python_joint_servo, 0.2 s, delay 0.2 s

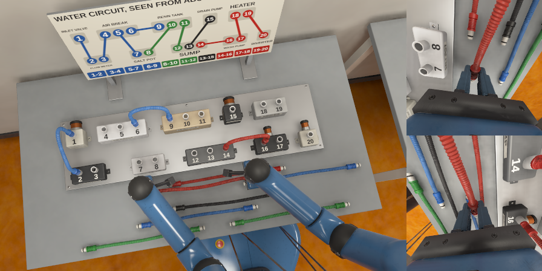R joints -41 2 92 -1 -95 131, 358 19 86, 0 -2 -100, 100 0 0, 20. L joints 31 -5 99 -1 -94 59, 361 386 87, -1 2 -100, -100 1 1, 20. Torso joints 821. Base. Camera 270 210 1361, 21 -4 -98, -16 -99 0
right.servo_j([-0.716, 0.034, 1.598, -0.017, -1.650, 2.282])
right.gripper.move(0.020)
left.servo_j([0.534, -0.081, 1.726, -0.022, -1.638, 1.030])
left.gripper.move(0.020)
torso.move(0.821)
base.move(0.000, 0.000, 0.000)

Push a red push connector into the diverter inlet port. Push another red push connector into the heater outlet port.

right.servo_j([-0.722, 0.038, 1.595, -0.020, -1.652, 2.289])
right.gripper.move(0.000)
left.servo_j([0.541, -0.079, 1.722, -0.019, -1.636, 1.023])
left.gripper.move(0.000)
base.move(0.001, -0.046, 0.000)
